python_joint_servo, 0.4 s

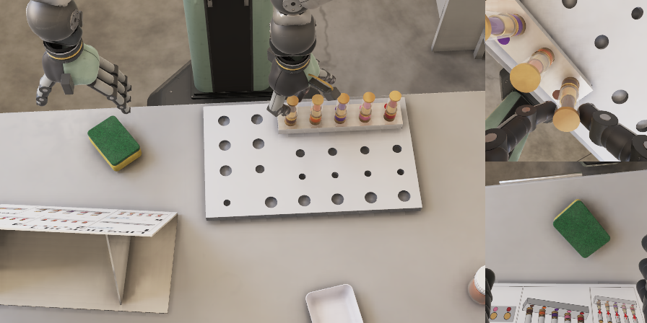R joints -34 142 36 124 -57 27 73, 450 -251 1076, 0 0 -100, 0 100 0, 126, tips 0 -75 145, 23 74 147, 0 74 147, -23 74 147. L joints 118 27 -118 121 -67 16 -43, 427 121 1000, -4 4 -100, 71 -70 -5, 17, tips 0 19 144, 23 -85 142, 0 -15 146, -23 -91 138. Torso joints 763. Base. Camera 1197 31 2255, -46 0 -89, 3 100 -2
right.servo_j([-0.587, 2.477, 0.626, 2.159, -0.989, 0.480, 1.276])
right.gripper.move(0.126)
right.move_thumb(0.000, -0.075, 0.145)
right.move_index(0.023, 0.074, 0.147)
right.move_middle(0.000, 0.074, 0.147)
right.move_ring(-0.023, 0.074, 0.147)
left.servo_j([2.063, 0.464, -2.059, 2.119, -1.168, 0.281, -0.754])
left.gripper.move(0.017)
left.move_thumb(0.000, 0.019, 0.144)
left.move_index(0.023, -0.085, 0.142)
left.move_middle(0.000, -0.015, 0.146)
left.move_ring(-0.023, -0.091, 0.138)
torso.move(0.763)
base.move(0.000, 0.000, 0.000)

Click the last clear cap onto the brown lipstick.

right.servo_j([-0.587, 2.476, 0.626, 2.161, -0.989, 0.478, 1.277])
left.servo_j([2.084, 0.461, -2.068, 2.122, -1.158, 0.297, -0.751])
left.gripper.move(0.002)
left.move_thumb(0.000, 0.016, 0.143)
left.move_index(0.023, -0.084, 0.142)
left.move_middle(0.000, -0.009, 0.144)
left.move_ring(-0.023, -0.091, 0.139)
torso.move(0.764)
